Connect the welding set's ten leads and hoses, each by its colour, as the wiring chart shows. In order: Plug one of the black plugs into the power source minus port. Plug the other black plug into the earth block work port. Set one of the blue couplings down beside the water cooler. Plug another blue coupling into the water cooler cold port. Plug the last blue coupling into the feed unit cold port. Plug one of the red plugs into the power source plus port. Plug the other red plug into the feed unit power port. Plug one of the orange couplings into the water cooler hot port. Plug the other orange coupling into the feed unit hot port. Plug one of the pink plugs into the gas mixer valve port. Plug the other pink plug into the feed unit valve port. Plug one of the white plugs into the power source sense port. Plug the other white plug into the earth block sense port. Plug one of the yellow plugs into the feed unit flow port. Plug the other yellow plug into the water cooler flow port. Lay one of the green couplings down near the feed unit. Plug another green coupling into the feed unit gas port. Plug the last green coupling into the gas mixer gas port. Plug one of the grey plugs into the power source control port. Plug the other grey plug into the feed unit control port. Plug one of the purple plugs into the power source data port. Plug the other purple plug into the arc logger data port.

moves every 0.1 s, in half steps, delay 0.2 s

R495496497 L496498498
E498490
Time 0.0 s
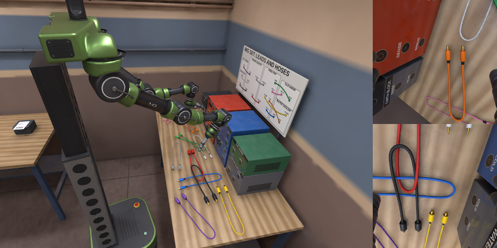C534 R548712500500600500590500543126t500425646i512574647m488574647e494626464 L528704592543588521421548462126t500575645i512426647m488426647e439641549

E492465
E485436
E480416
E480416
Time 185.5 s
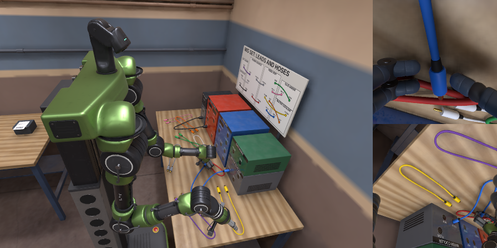C534 R544708372517593534411500546126t500425645i512574647m488574647e442697367 L547762506522596520432500573031t500524630i512477630m488477630e461694476

L498504500
Li500500501
L498504500500498500500
L498498500500500500500
hold
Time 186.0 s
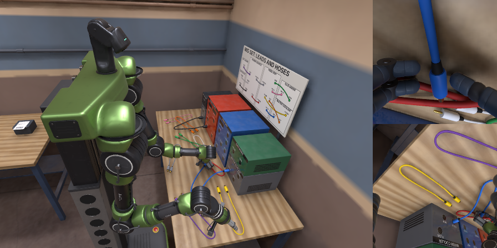C534 R544708372517592534411500546126t500425645i512574647m488574647e442697367 L547763506522596520432500573030t500524630i512477630m488477630e462694476

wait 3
Li500500501
L498500502500494500500
L494500504500484500500
L494498506502478500500t500495500i500505501m500505501
L494498506502482500500i500505500m500505500
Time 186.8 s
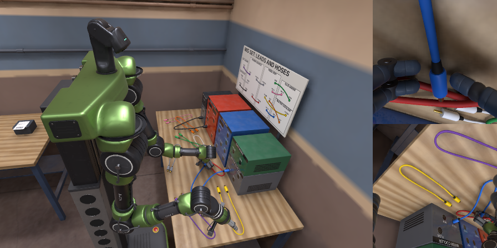C534 R544708372517592534411500546126t500425645i512574647m488574647e442697367 L546763506521596520431500572030t500524630i512477630m488477630e462694476

Lt500495500i500505500
Lt500495500i500505500m500505500
Lt500495500i500505500m500505500
Lt500495500i500505500m500505500
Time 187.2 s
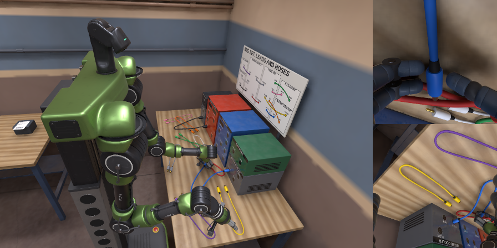C534 R544708372517593534411500546126t500425645i512574647m488574647e442697367 L546762507520595523425500566021t500519630i512482631m488481631e464693477

Lt500495500i500505500m500505500
Lt500500499i500500499m500505500
Lt500498498i500502499m500501499
Lt500494496i500504498m500503498
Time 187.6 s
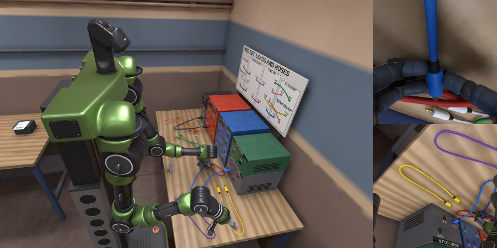C534 R544708372517592534411500546126t500425645i512574647m488574647e442697367 L546762507519595523424500565013t500515631i512485631m488486631e464693477

Lt500489494i500508496m500505496
Lt500489494i500509496m500507496
hold
hold
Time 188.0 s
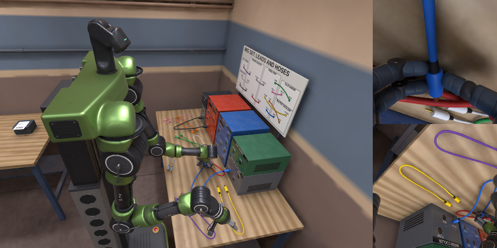C534 R544708372517593534411500546126t500425645i512574647m488574647e442697367 L546762507519595523424500565011t500514629i512485631m488487630e464693477

L500496500
L500490500500504498500
L502480502498508498500
L502472504498514500500
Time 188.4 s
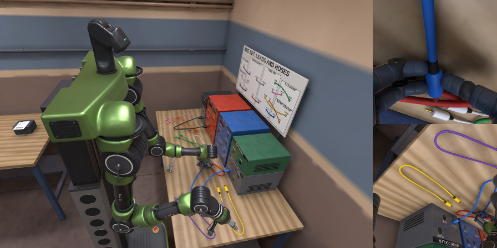C534 R544708372517593534411500546126t500425645i512574647m488574647e442697367 L546762507519595523424500566011t500514628i512485631m488487630e464693477

L506468506500518500500
L508470506500520500500
L510474505500522500500
L512480503498522502500
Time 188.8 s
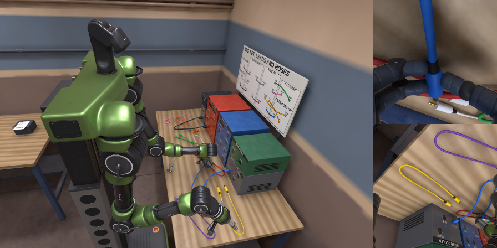C534 R544708372517593534411500546126t500425645i512574647m488574647e442697367 L547758508521596521430500571011t500514628i512485631m488487630e462694477

L512488503498522502500
L514490503498522502500
L514494503498522502500t500492496i500509495m500508495
L514494503498522502500
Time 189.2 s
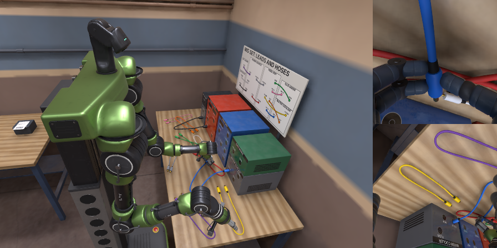C534 R544708372517593534411500546126t500425645i512574647m488574647e442697367 L549756508523596517439501579011t500514628i512485631m488487630e461694477

L514494501498522502500
L514494501500524502500
L514494501500524502500
L514494501498524502500
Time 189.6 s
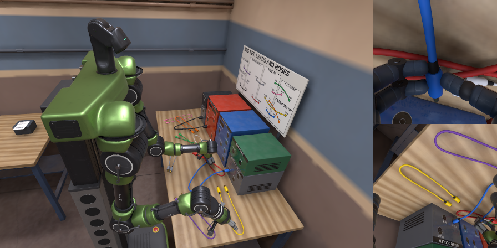C534 R544708372517593534411500546126t500425645i512574647m488574647e442697367 L552755509523596513449501586011t500514628i512486631m488487630e462694477

L514494501498522502500
L514494501498522502500
L514494501500522502500
L512494501500522502500
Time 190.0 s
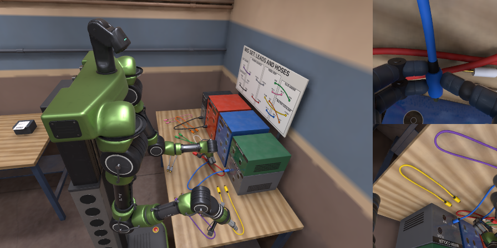C534 R544708372517593534411500546126t500425645i512574647m488574647e442697367 L554754509523597509461501592011t500514628i512486631m488487630e463693478

L512494501500522502500
L512494501498522504500
L514494503498524504500
L514494503498524504500
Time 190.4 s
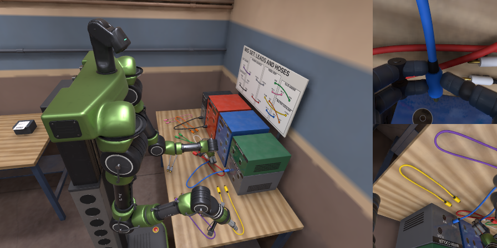C534 R544708372517593534411500546126t500425645i512574647m488574647e442697367 L556754509523597506472500596011t500514628i512486631m488487630e463693478

L518494503500524502500
L522496503500522502500
L528496502500520504500
L532498504500518504500t500493497
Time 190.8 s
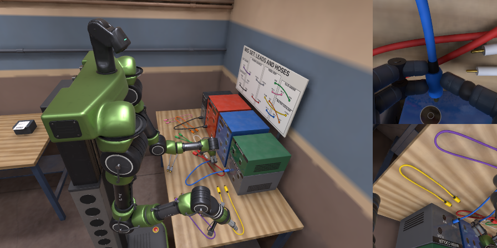C534 R544708372517593534411500546126t500425645i512574647m488574647e442697367 L559753509521598503485500599011t500514628i512486631m488487630e465693479

L528498504
L522500505500508502500
L512498503
hold
